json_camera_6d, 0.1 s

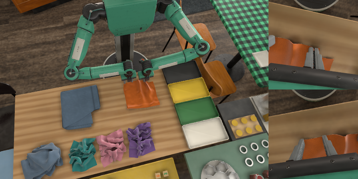R -46 -63 1420, -3 41 91, 97 -21 13, 48. L 82 -74 1434, -3 40 92, 97 -21 12, 3. Base. Camera 1293, 3 -41 -91
{"right": {"position": [-0.046, -0.063, 1.420], "rotation": [-0.242, -0.887, 0.393, 0.970, -0.207, 0.129], "gripper": 0.048}, "left": {"position": [0.082, -0.074, 1.434], "rotation": [-0.245, -0.892, 0.380, 0.969, -0.214, 0.123], "gripper": 0.003}, "base": [0.000, 0.000, 0.000]}

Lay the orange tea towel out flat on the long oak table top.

{"right": {"position": [-0.046, -0.060, 1.427], "rotation": [-0.242, -0.887, 0.393, 0.970, -0.207, 0.130], "gripper": 0.048}, "left": {"position": [0.082, -0.074, 1.434], "rotation": [-0.245, -0.892, 0.380, 0.969, -0.214, 0.124], "gripper": 0.003}, "base": [0.000, 0.000, 0.000]}
